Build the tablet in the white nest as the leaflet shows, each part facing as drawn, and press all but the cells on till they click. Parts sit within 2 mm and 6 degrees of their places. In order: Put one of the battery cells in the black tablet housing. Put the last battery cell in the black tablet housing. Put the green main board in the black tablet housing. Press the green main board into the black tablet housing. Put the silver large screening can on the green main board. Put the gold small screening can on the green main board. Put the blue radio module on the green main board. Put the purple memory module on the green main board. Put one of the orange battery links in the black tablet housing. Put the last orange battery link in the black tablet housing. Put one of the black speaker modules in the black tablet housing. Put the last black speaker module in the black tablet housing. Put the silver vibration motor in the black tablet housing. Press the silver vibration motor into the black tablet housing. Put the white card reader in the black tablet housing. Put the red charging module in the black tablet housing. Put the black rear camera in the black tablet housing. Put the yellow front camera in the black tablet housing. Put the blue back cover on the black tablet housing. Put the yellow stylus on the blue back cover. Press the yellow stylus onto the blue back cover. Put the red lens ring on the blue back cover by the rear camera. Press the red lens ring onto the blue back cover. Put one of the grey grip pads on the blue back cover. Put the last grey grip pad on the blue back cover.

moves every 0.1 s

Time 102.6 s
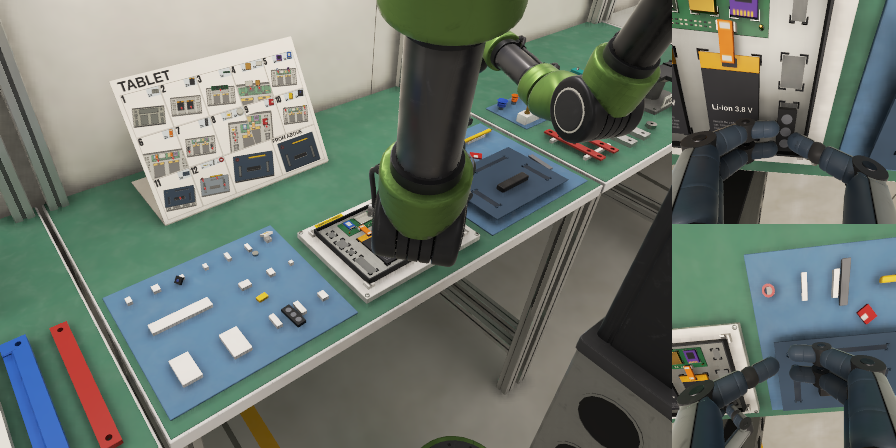C539 R563655508500600500581500559008t500487629i512512631m488512631e601596435 L558673460499600500581501559008t500512630i512487631m488487631e525596367

hold
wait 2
L500500498
hold
L500500497
hold
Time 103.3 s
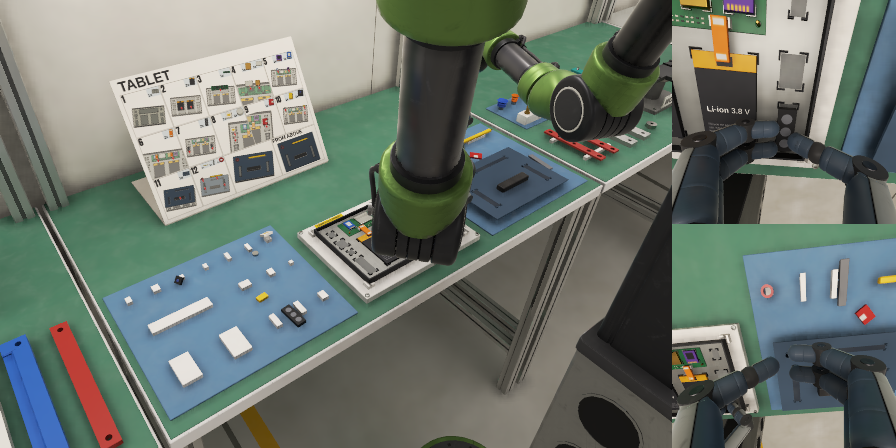C539 R563655509500600500581500559008t500487629i512512631m488512631e601596436 L558674460500600500581500559008t500512630i512487631m488487631e525596368

L499500498
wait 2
L500499499
hold
L500499499
L500500501t500495497i500503499
L500501501
L500504501
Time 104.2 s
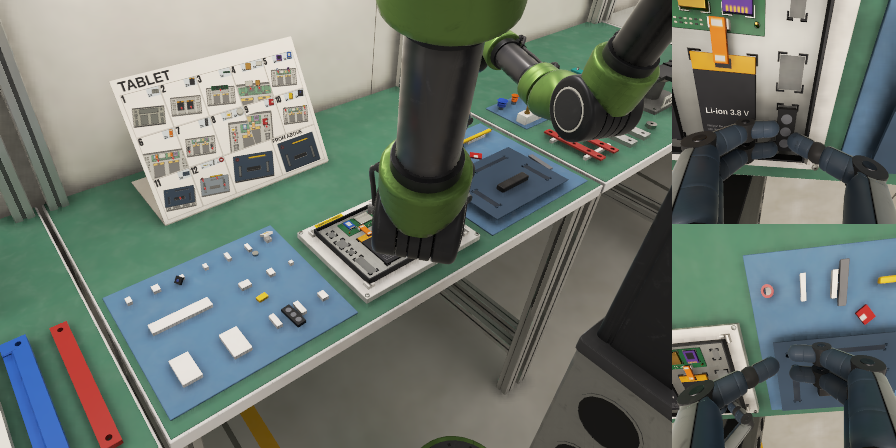C539 R563655508500600500581500559008t500487629i512512631m488512631e601596435 L558675460500600500581500559008t500512630i512487631m488487631e525596368

L500506499500499500500
L500506498
hold
L500499498500500500500
hold
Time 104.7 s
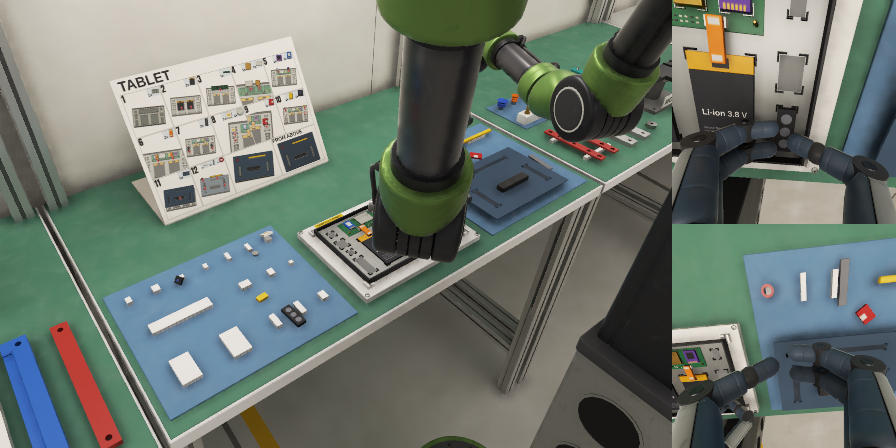C539 R563655508500600500581500559008t500487629i512512631m488512631e601596436 L558676460500600500580500559008t500512629i512486631m488486631e525596369

hold
hold
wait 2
Lt500498499i500502499m500502499
L500497498t500499500i500501500m500501500
L500492498t500501500i500499500m500499500
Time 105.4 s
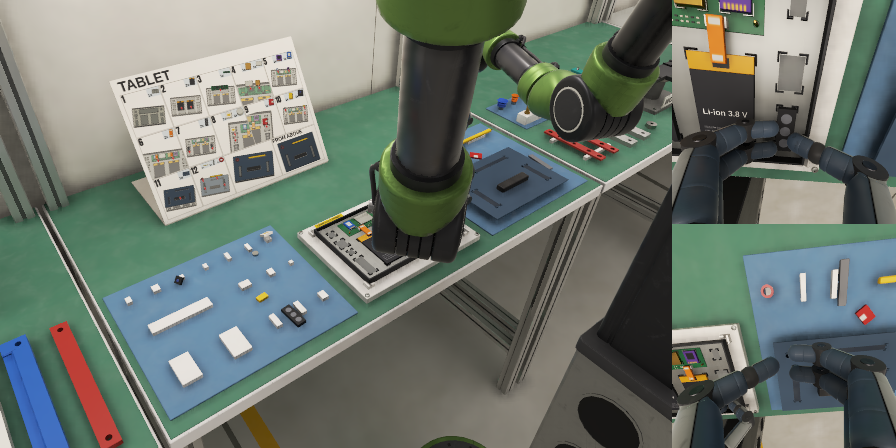C539 R563655509500600500581500559008t500487629i512512631m488512631e601596435 L558675460500600500580500560008t500512629i512487631m488486631e525596368

L499487498500501500500t500503500i500497500m500497500
L495485495500506500500t500504500i500498500m500498500
L490487492500513500500t500505500i500497500m500498500
L484490490500522501500t500512500i500490499m500491499
L480492491499529501500t500519502i500482501m500482501
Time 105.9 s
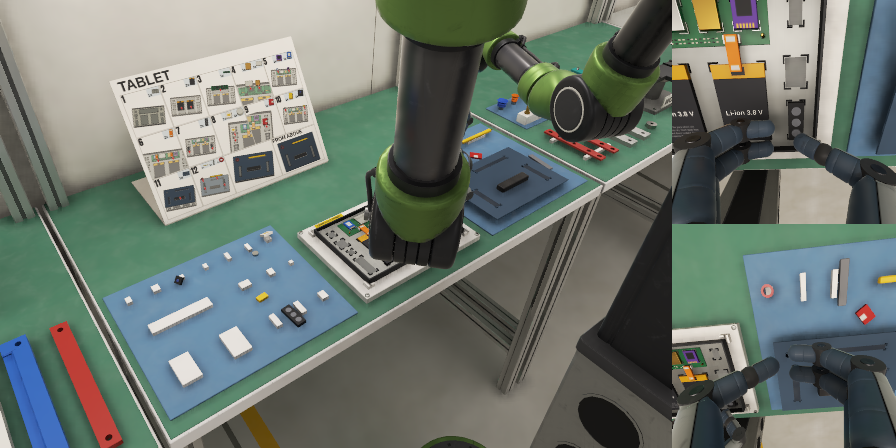C539 R563655508500600500581500559008t500487629i512512631m488512631e601596435 L554670458499600500589501545023t500521629i512480631m488481631e524597366

L477494493499533501500t500524513i500476512m500475512
L476496495499535501500t500522515i500481514m500480514
L475498496500535502500t500515512
L475499497500535502500i500493506m500493506
L475499497500535502500t500502502
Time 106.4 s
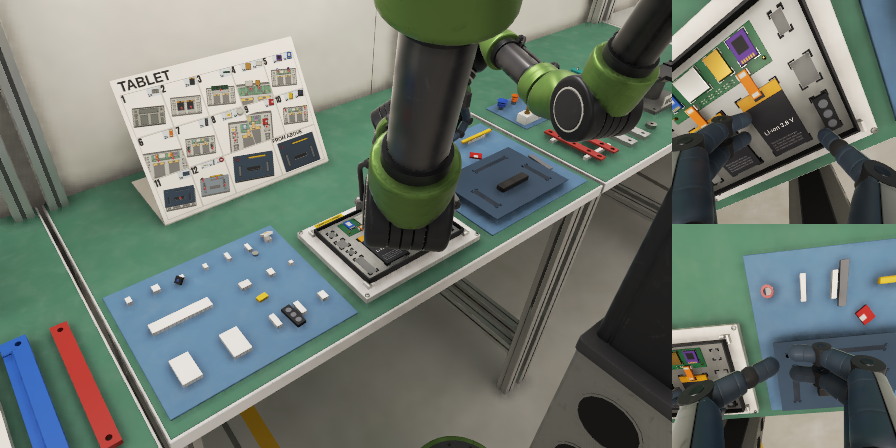C539 R563655509500600500581500559008t500487629i512512631m488512631e601596436 L543669456497600501600503495073t500546645i512456646m488456646e522595371

L474498497500535502500
L474498496500534502500
L474498496500534502500
L474498496500534502500
L473498497501535502500
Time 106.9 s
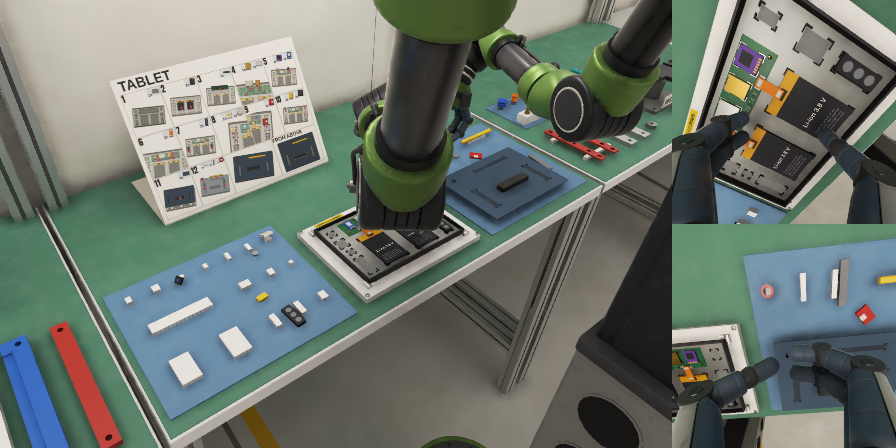C539 R563655509500600500581500559008t500487629i512512631m488512631e601596435 L532669455495600504584506446075t500546645i512454647m488454647e520593377

L472499496501535502500
L472498495502535502500
L472498490505533503500
L473498484509532503500
L472499479512533504500
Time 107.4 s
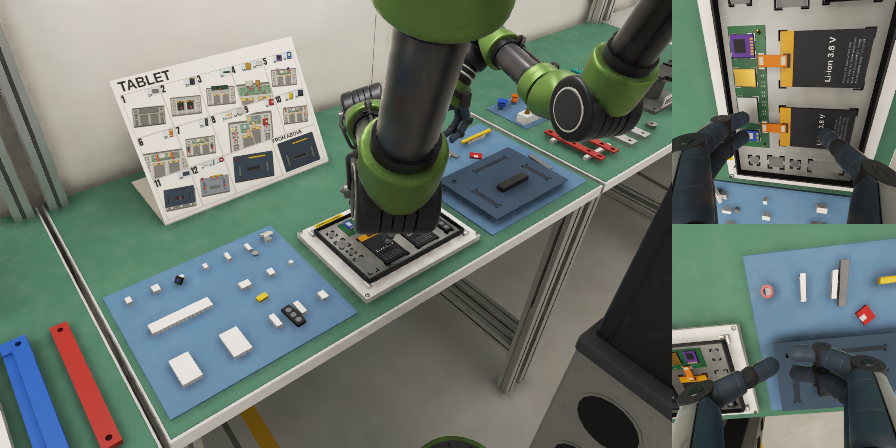C539 R563655509500600500581500559008t500487629i512512631m488512631e601596435 L520668452496599514548514413075t500546645i512454647m488454647e518594376

L472499477512534505500
L472499477509536506500
L472499477506537506500
L472499474502538506500
L472499470499537505500
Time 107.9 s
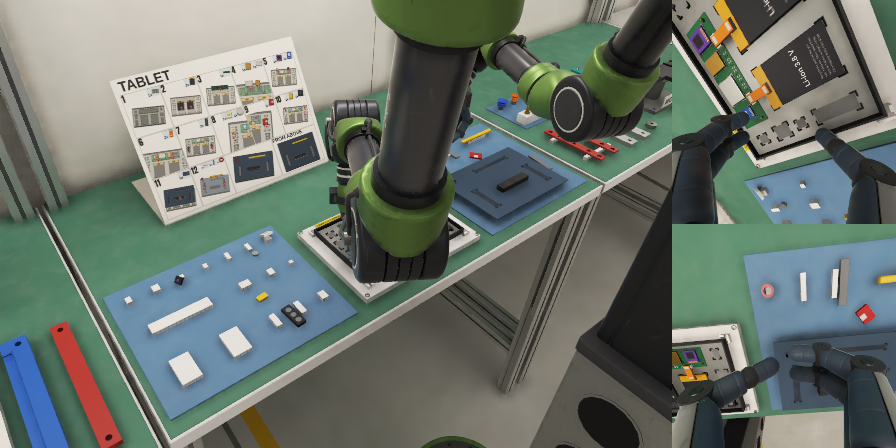C539 R563655508500600500581500559008t500487629i512512631m488512631e601596436 L508668443500597526495526404073t500544645i512454647m488454647e518598361

L471499464495536505500t500503500
L473499461492535503500
L474498459492534502500
L475498460492532501500
L477499461495531500500
